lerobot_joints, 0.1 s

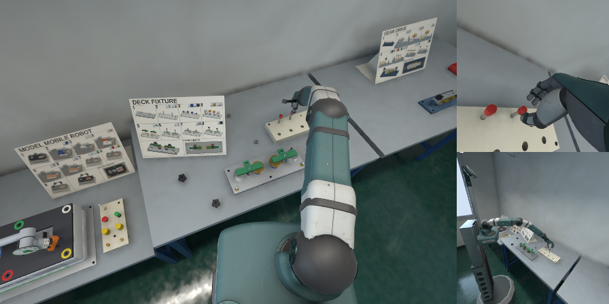R joints 12 80 50 12 0, 804 -140 115, 3 -1 -100, 98 -20 3, 29, tips 15 25 124, 24 69 125, 6 68 125. Torso joints 860. Base. Head 2 58. Camera 9 175 947, 53 2 -85, 3 -100 0
{"j1.pos": 11.8, "j2.pos": 79.7, "j3.pos": 50.0, "j4.pos": 11.5, "j5.pos": 0.0, "grip.pos": 30, "thumb_x.pos": 15.0, "thumb_y.pos": 24.9, "thumb_z.pos": 124.4, "index_x.pos": 23.6, "index_y.pos": 68.8, "index_z.pos": 125.2, "middle_x.pos": 6.1, "middle_y.pos": 68.3, "middle_z.pos": 125.3, "t1.pos": 860.3, "forward.pos": 0.0, "left.pos": 0.0, "turn_left.pos": 0.0, "pan.pos": 1.8, "tilt.pos": 58.1}

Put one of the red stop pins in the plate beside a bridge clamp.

{"j1.pos": 11.8, "j2.pos": 82.4, "j3.pos": 47.8, "j4.pos": 11.0, "j5.pos": 0.0, "grip.pos": 21, "thumb_x.pos": 15.0, "thumb_y.pos": 29.9, "thumb_z.pos": 124.4, "index_x.pos": 23.6, "index_y.pos": 64.8, "index_z.pos": 125.2, "middle_x.pos": 6.1, "middle_y.pos": 63.3, "middle_z.pos": 125.3, "t1.pos": 860.3, "forward.pos": 0.0, "left.pos": 0.0, "turn_left.pos": 0.0, "pan.pos": 1.8, "tilt.pos": 57.9}
